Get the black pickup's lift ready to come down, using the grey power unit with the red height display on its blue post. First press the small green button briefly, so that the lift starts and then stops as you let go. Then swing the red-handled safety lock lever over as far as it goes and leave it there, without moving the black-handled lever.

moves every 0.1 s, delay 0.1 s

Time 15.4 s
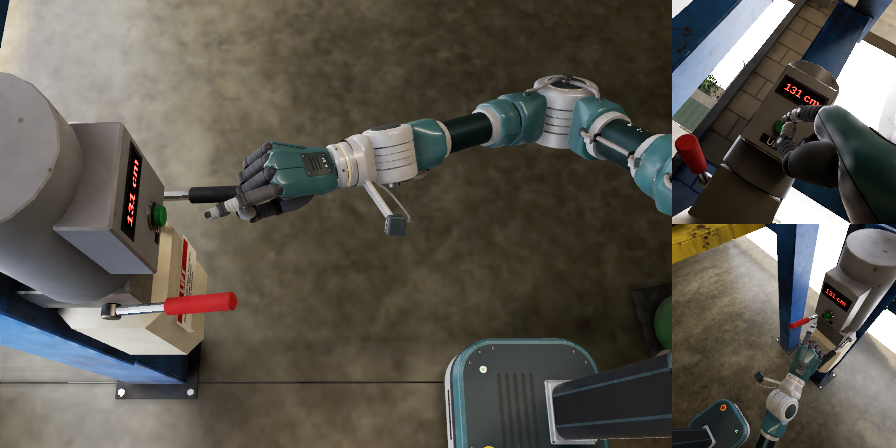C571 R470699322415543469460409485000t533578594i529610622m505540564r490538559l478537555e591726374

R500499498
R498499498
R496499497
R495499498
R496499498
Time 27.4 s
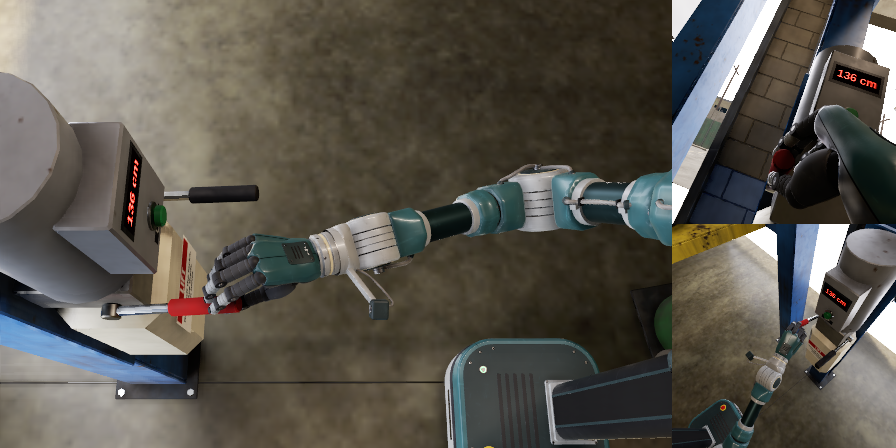C571 R465714295418538457458409501016t515532624i521561626m505564626r488555621l472556609e586745345

R504511498501500501500
R503510498501500501500
R503509498500500501500
R503510498500500501500
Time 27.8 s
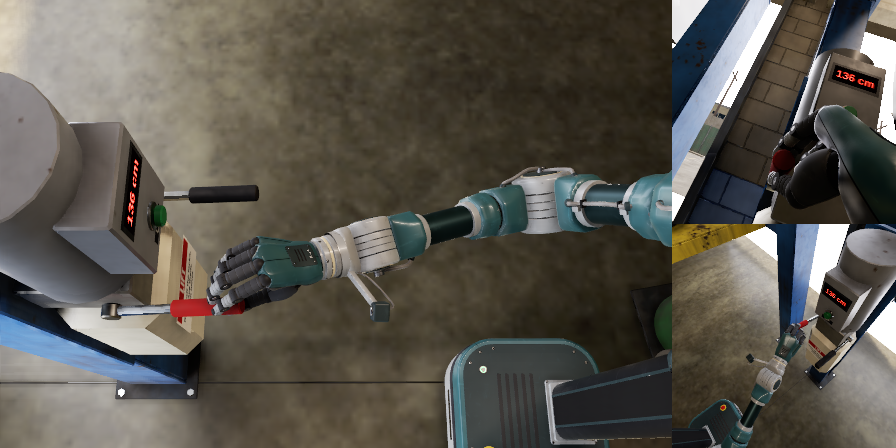C571 R466716295416534458462407501016t515532624i521561626m505564626r488555621l472556609e588747344

R502510498500499501500
R502510498501499500500
R502511498501500500500
R501511498500500501500
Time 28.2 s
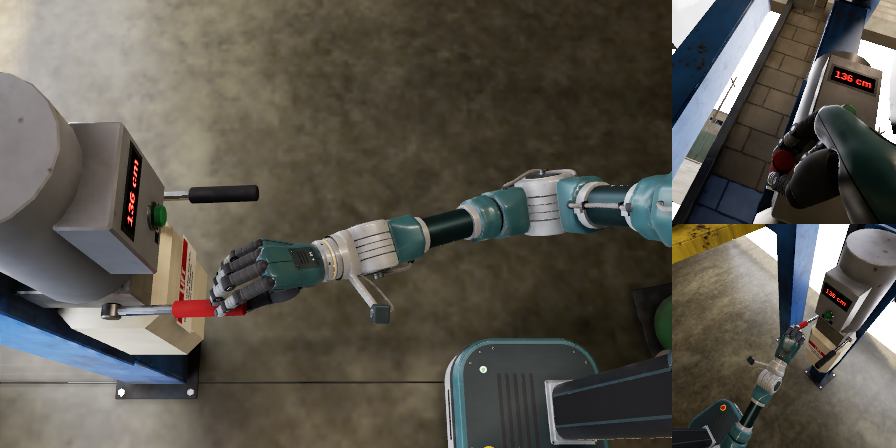C571 R466718295415530458466406501016t515532624i521561626m505564626r488555621l472556609e589747343

R501511498500499501500
R501511498501499500500
R500512498501500500500
R500512498500500500500
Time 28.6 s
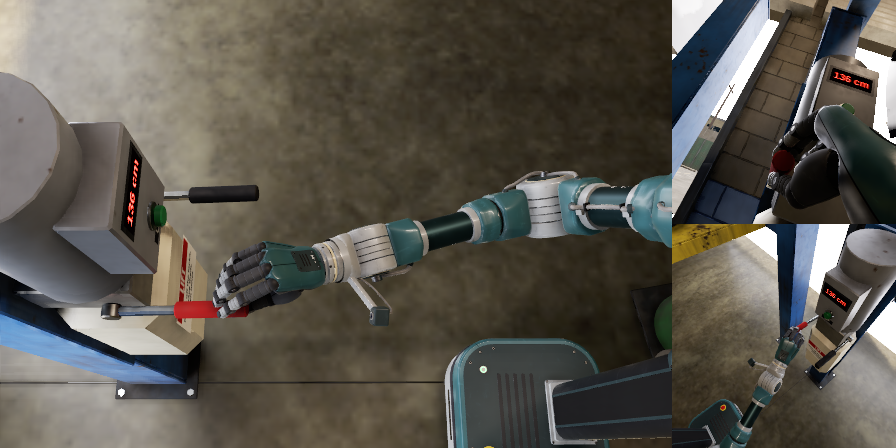C571 R466721295413526458471404500016t515531624i521561626m505564626r488555621l472556609e590748342

R500512498500500500500
R500511498501500500500
R501512498501499500500
R501512498501499500500
